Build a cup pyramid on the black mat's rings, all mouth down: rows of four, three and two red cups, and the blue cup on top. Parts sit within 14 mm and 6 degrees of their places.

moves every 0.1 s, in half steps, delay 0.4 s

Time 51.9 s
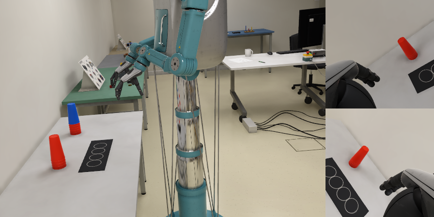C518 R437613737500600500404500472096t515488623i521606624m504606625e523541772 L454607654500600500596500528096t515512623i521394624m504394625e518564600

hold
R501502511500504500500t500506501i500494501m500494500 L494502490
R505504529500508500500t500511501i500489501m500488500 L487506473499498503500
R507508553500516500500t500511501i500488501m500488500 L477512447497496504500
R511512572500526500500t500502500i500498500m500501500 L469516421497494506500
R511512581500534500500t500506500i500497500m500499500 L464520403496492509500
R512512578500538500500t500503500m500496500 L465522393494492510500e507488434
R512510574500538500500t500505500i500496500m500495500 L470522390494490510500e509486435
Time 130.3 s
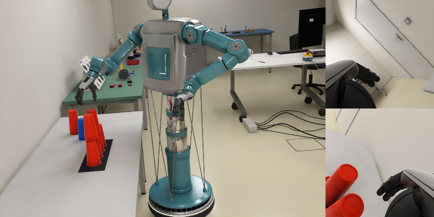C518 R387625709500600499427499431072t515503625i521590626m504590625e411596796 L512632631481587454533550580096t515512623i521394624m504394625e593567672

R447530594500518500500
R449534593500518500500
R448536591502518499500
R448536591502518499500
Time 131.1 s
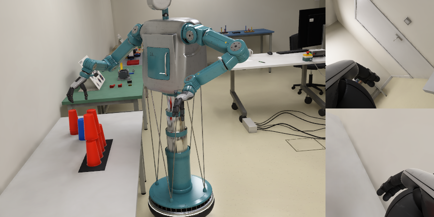C518 R365633749500600500413500451072t515503625i521590626m504590625e408596829 L512632631481587454533550580096t515512623i521394624m504394625e593566672

R448536591500514500500
R448536591501512502500
R451538587501510502500
R456544580500506500500
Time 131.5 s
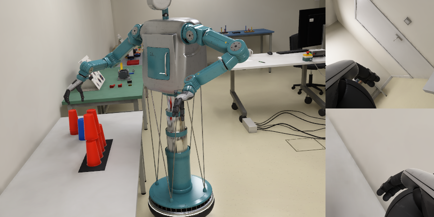C518 R353641769500600499407500463072t515503625i521590626m504590625e410592842 L512632631481587454533550580096t515512623i521394624m504394625e593566672

R466544563500504500500
R479540537
R491528517
R496512505
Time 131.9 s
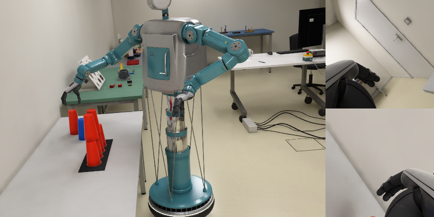C518 R343649788500600500405500470072t515503625i521590626m504590625e412589851 L512632631481587454533550580096t515512623i521394624m504394625e593566672

hold
hold
hold
hold
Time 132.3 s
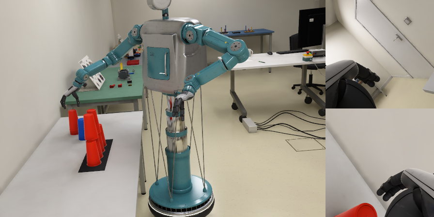C518 R339656795500600500404500471072t515503625i521590626m504590625e413589852 L512632631481587454533550580096t515512623i521394624m504394625e593566672

R500514500t500502500i500499500m500497500
R499530498t500504500i500497500m500495500
R499550498m500495500
R499558498t500504500i500497500m500495500
R500552500t500504500i500497500m500495500
R500536500i500497500m500495500
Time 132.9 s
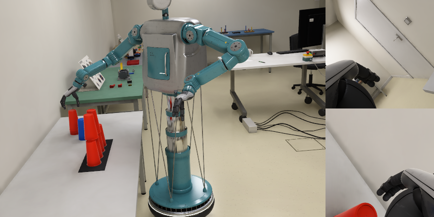C518 R339657795500600500404500471071t515504625i521590626m504590625e413590851 L512632631481587454533550580096t515512623i521394624m504394625e593566672

R500518500t500503500i500496500m500495500
R500506500t500504500m500495500
Ri500496500m500495500
Rt500499500i500496500m501500500
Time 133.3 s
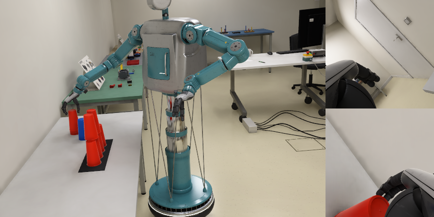C518 R339668794500600500404500471061t515508625i521586626m504583625e414595846 L512632631481587454533550580096t515512623i521394624m504394625e593566672

Ri500496500
Ri500495500m500501500
Ri500494500
Rt500502500i500499500m499499500
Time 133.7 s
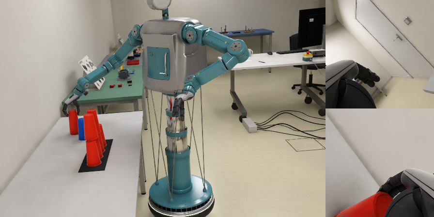C518 R339670794500600500404500471054t515511625i521581626m504578626e414596845 L512632631481587454533550580096t515512623i521394624m504394625e593566672

Rt500507499i500498499m500498499
hold
R500492500t500506500i500497500m500498500
R500480500i499496500
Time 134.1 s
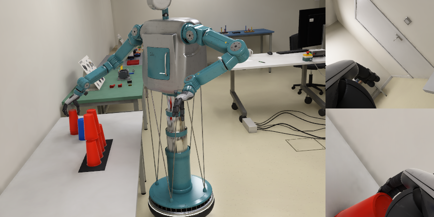C518 R339670794500600500404500471054t515509625i521577626m504579626e414596845 L512632631481587454533550580096t515512623i521394624m504394625e593566672

R498456501
R498430501
R500406500
R500394500e481446540
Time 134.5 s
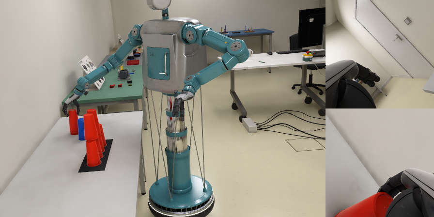C518 R339669794500600500404500471052t515511624i522578626m504578625e414595845 L512632631481587454533550580096t515512623i521394624m504394625e593566672

R500390500e478440535
R502392499
R507404487500496500500
R517426472502492499500
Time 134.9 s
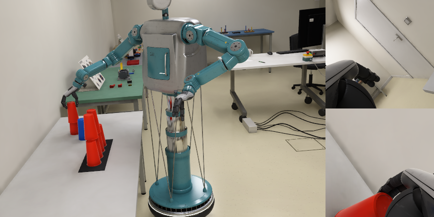C518 R338653794500600500404500471052t515511625i521578626m504578626e413590851 L512632631481587454533550580096t515512623i521394624m504394625e593566672

R531450448502490499500
R545470424500486500500
R555490410499482498500
R561502404499480498500
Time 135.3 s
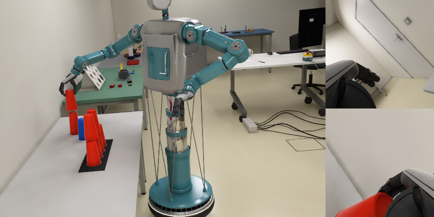C518 R340632793499600500405499470052t515511625i521578626m504578626e409579857 L512632631481587454533550580096t515512623i521394624m504394625e593566672

R562508403500478500500
R563510405500476500500
R567510407500476500500
R567510407500476500500
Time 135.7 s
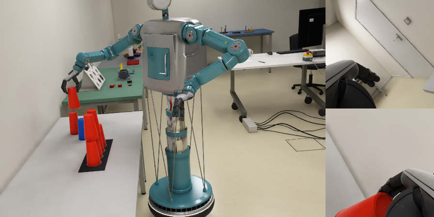C518 R349627777500600500409500459052t515511625i521578626m504578626e407581852 L512632631481587454533550580096t515512623i521394624m504394625e593567672

R568512409500476500500
R569510411500478500500
R571510410499480498500
R574510410499482498500
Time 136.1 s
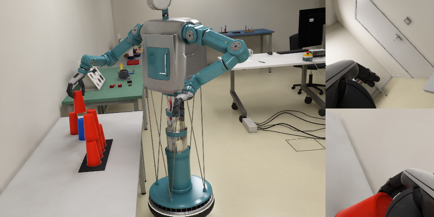C518 R363629757500600500417500445052t515511625i521578626m504578626e407589841 L512632631481587454533550580096t515512623i521394624m504394625e593567672

R572514416498486501500e512522431
R567518423498492501500e516520434
R553522440500496500500
R536522462
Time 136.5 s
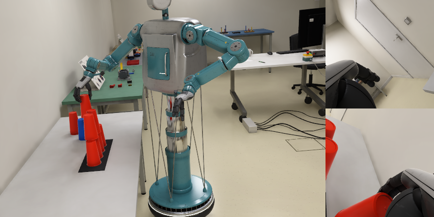C518 R378631738500600500426500432052t515511625i521578626m504578626e408596827 L512632631481587454533550580096t515512623i521394624m504394625e593567672

R517518481
R506510494
hold
hold
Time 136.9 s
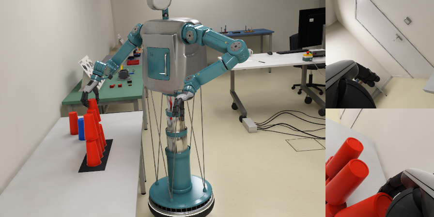C518 R390635723500600501430500428052t515511625i521578626m504578626e411600814 L512632631481587454533550580096t515512623i521394624m504394625e593567672

hold
R498508497
R497518495
R497524495
R498522497
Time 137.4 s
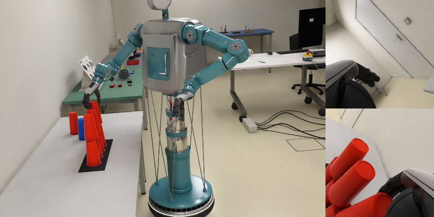C518 R392637722500600500430500428052t515511625i521578626m504578626e413601812 L512632631481587454533550580096t515512623i521394624m504394625e593566672

R499518498
R500514500
hold
hold
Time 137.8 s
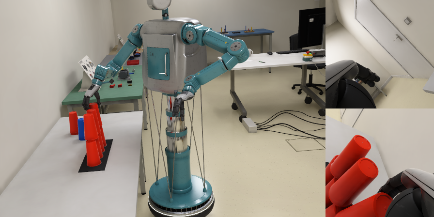C518 R391641721500600500430500428052t515511625i521578626m504578626e414602811 L512632631481587454533550580096t515512623i521394624m504394625e593566672

hold
Rt500502500i500498500
Rt500499500i500499500m500499500
Ri500501500m500501500
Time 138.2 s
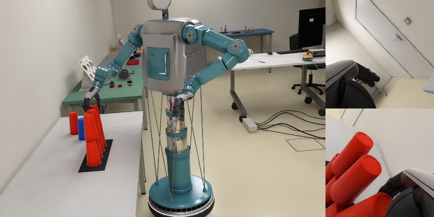C518 R391643721500600500430500428052t515511625i521578626m504578626e414603811 L512632631481587454533550580096t515512623i521394624m504394625e593566672

Rt500499500i500502500m500502500
Rt500498500i500503500m500503500
Rt500497500i500503500m500504500
Rt500492500i500510500m500510500
Rt500494500i500510500m500510500
Rt500497500
hold
R500490500
R500474500
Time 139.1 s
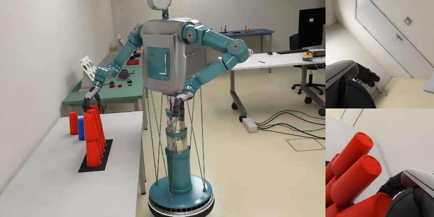C518 R391643721500600500430500428062t515506625i521584626m504584626e414603811 L512632631481587454533550580096t515512623i521394624m504394625e593566672

R498450501
R497426502500502500500
R492422509500504500500
R482436521500506500500
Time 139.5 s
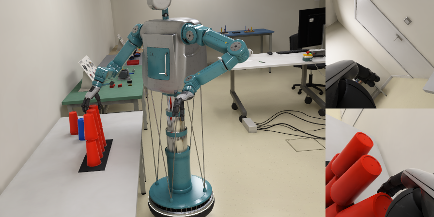C518 R391643721500600500430500428073t515503625i521591626m504590626e414603811 L512632631481587454533550580096t515512623i521394624m504394625e593566672

R470462540502508499500
R454482558502510499500e481482548
R443498574500514500500e484482566
R435506585500516500500
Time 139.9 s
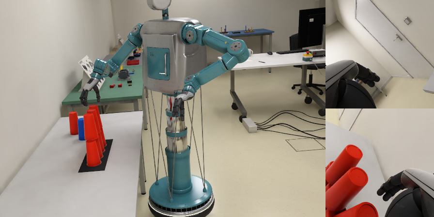C518 R390629722499600500429499429073t515503625i521591626m504591626e411599810 L512632631481587454533550580096t515512623i521394624m504394625e593566672

R435514589500518500500
R434526587500520500500
R438538585500520500500
R440546584500522500500
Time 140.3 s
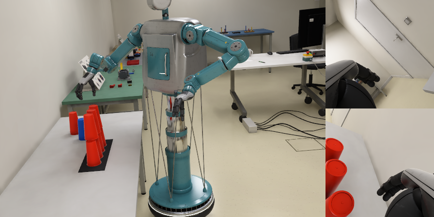C518 R382624733500600500424500435073t515503625i521591626m504591626e407596819 L512632631481587454533550580096t515512623i521394624m504394625e593566672

R441548583500522500500
R441550583500520500500
R441550583500520500500
R441550583501518502500
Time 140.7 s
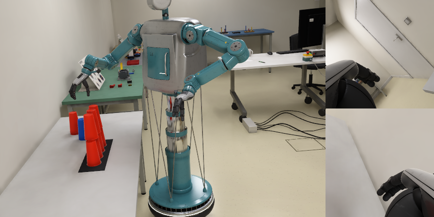C518 R368629751500600500416500446073t515503625i521591626m504591626e408593834 L512632631481587454533550580096t515512623i521394624m504394625e593566672

R444550584501518502500
R446552583500516500500
R448554580500512500500e503490521
R453556572500508500500
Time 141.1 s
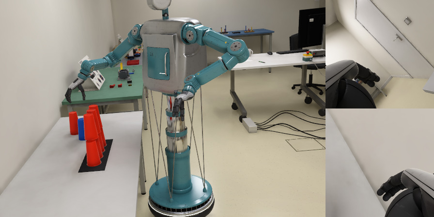C518 R356640769500600500409500459073t515503625i521591626m504591626e410591845 L512632631481587454533550580096t515512623i521394624m504394625e593566672

R463552557
R480544534501502502500
R492530514
R497514504
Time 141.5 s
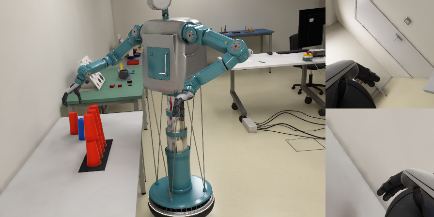C518 R344651786501600500405500469073t515503625i521591626m504591626e412590850 L512632631481587454533550580096t515512623i521394624m504394625e593566672

hold
hold
R500514500t500502500i500499500m500497500
R500530500t500504500i500497500m500495500
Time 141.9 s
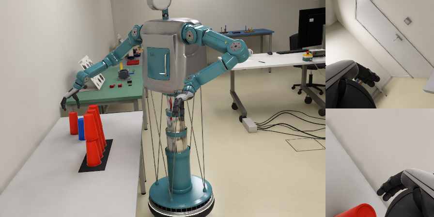C518 R339660795500600500404500471073t515503625i521591626m504591626e413591850 L512632631481587454533550580096t515512623i521394624m504394625e593566672

R499548498
R499556498t500504500i500497500m500495500
R502552499t500504500i500497500m500495500
R500536500i500497500m500495500
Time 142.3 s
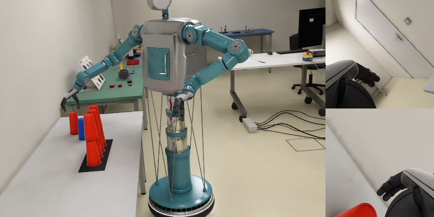C518 R339661795500600500404500472072t515503625i521591626m504590626e413591850 L512632631481587454533550580096t515512623i521394624m504394625e593566672

R500518500t500503500i500497500m500495500
R500506500t500504500i500497500m500495500
Ri500497500m500494500
Rt500499500i500496500m500498500
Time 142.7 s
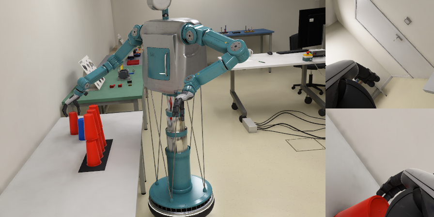C518 R339672794500600500404500471062t515508625i521587626m504583626e414596845 L512632631481587454533550580096t515512623i521394624m504394625e593567672

Ri500496500m500500499
Ri500496500
Ri500495500
Ri500495500
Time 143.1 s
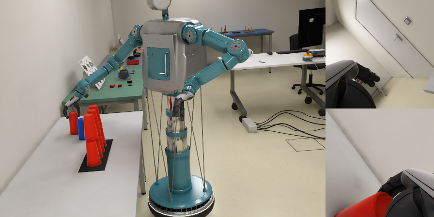C518 R339674794500600500404500471055t515511625i521583626m504578626e414597843 L512632631481587454533550580096t515512623i521394624m504394625e593566672

Rt500502499i500499499
Rt501506500i500498499m500499500
hold
R500492500t500506500i500497500m500498500
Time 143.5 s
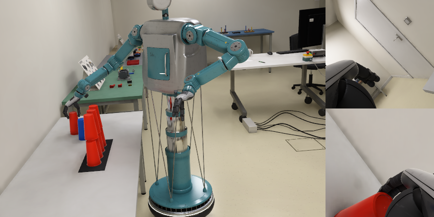C518 R339674794500600500404500471054t515509625i521578626m504578625e414597843 L512632631481587454533550580096t515512623i521394624m504394625e593566672

R500480500i500496500
R500458500
R500436500499500498500
R500414500
R500398500
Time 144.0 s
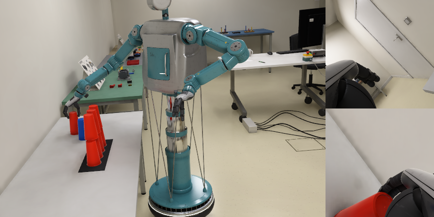C518 R339673794500600500404500471052t515511624i521578625m504578625e414597843 L512632631481587454533550580096t515512623i521394624m504394625e593566672

R500392500
R500390500
R505396488500498500500e481446522
R513406474500494500500e480456509
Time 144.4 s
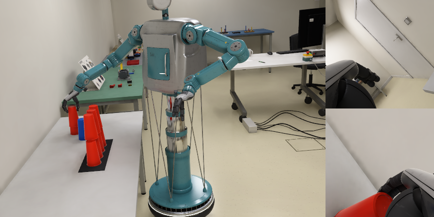C518 R339661794500600500404500472052t515511624i521578625m504577625e413592850 L512632631481587454533550580096t515512623i521394624m504394625e593566672

R524418452499492498500
R535430432499490498500
R541442417500488500500
R544450411500486500500
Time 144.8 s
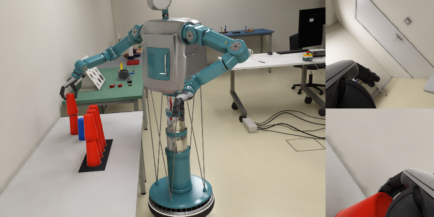C518 R339638794500600500404500471052t515511624i521578625m504577625e410581856 L512632631481587454533550580096t515512623i521394624m504394625e593566672

R547454409500484500500
R547458409500484500500
R547458409499484498500
R547458407499482498500
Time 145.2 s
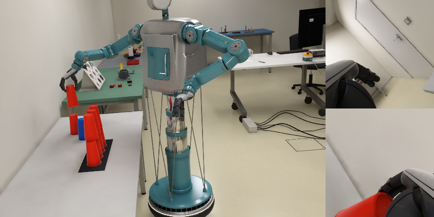C518 R346623781500600500407500464052t515511624i521578625m504577625e406579853 L512632631481587454533550580096t515512623i521394624m504394625e593567672

R547458407500482500500
R547460407500482500500
R547460407499484498500
R548464406499484498500
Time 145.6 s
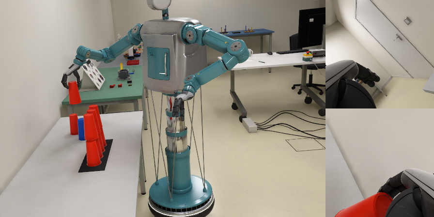C518 R356614762500600500411500454052t515511624i521578625m504577625e403583840 L512632631481587454533550580096t515512623i521394624m504394625e593567672

R550472405500484500500
R550480405500484500500
R551488403500486500500
R550494401498486501500
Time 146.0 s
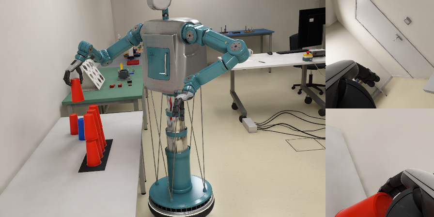C518 R366605742501600500418500443052t515511624i521578625m504577625e400585823 L512632631481587454533550580096t515512623i521394624m504394625e593567672

R552496400498488501500
R551496403500490500500e520482418
R550500405500492500500
R545504413
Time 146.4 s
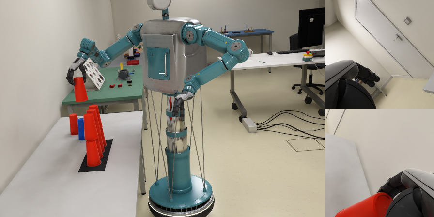C518 R376601722501600500425501434052t515511624i521578625m504577625e400584804 L512632631481587454533550580096t515512623i521394624m504394625e593567672

R537512431
R523518455
R511516478
hold
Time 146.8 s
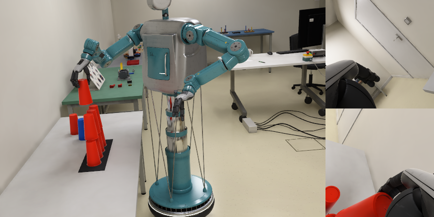C518 R387600701501600501430501429052t515511624i521578625m504577625e405580786 L512632631481587454533550580096t515512623i521394624m504394625e593567672

R502502499
hold
hold
R497510502
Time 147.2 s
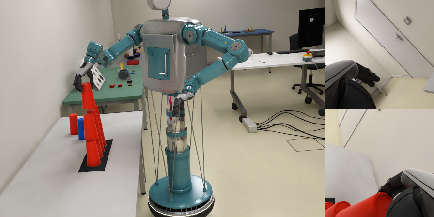C518 R392603691501600500430501429052t515511624i521578625m504577625e410580777 L512632631481587454533550580096t515512623i521394624m504394625e593567672

R494518501
R496524500
R497522499
R500520500
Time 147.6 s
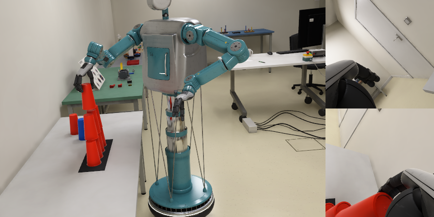C518 R392603691501600500430500428052t515511624i521578625m504577625e410580777 L512632631481587454533550580096t515512623i521394624m504394625e593566672

R500514500
R500506500
hold
R500500500
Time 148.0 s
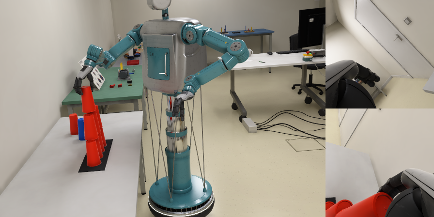C518 R392608691501600500430500428052t515511624i521578625m504577625e410582778 L512632631481587454533550580096t515512623i521394624m504394625e593566672

Rt501505500m500498500
hold
Rt501502500i500498500m500499500
Rt499500500i500501500m500501500
Rt499499500
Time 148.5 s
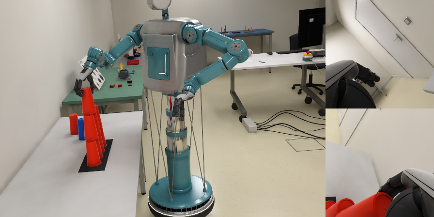C518 R392610691501600500430500428052t515511624i521578625m504577625e411582778 L512632631481587454533550580096t515512623i521394624m504394625e593566672

Rt500498500i500502500m500502500
Rt500498500i500502500m500503500
Rt500497500i500503500m500503500
Rt500492500i500510500m500510500
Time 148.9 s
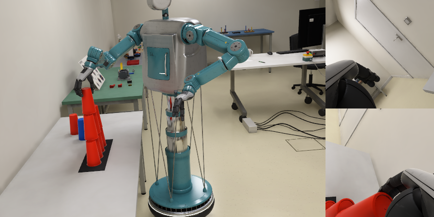C518 R392610691501600500430500428053t515510624i521579626m504578625e411582778 L512632631481587454533550580096t515512623i521394624m504394625e593566672

Rt500494500m500510500
Rt500497500i500507500
hold
R500490500
R500472500
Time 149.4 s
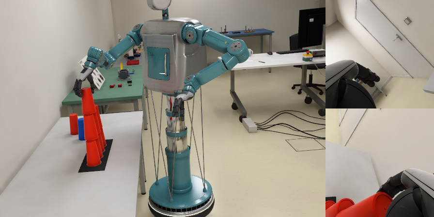C518 R392610691501600500430500429067t515504625i521586626m504585625e411582778 L512632631481587454533550580096t515512623i521394624m504394625e593566672

R498450501
R497434504
R492430518500502500500
R481440540500504500500
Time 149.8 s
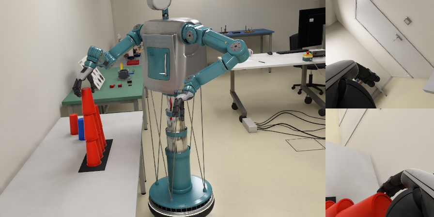C518 R391608691501600500430500429073t515503625i521590626m504590625e411582778 L512632631481587454533550580096t515512623i521394624m504394625e593566672

R467458564500506500500e467490544
R457478586500510500500e463500564
R449498597502512499500
R448516600502512499500
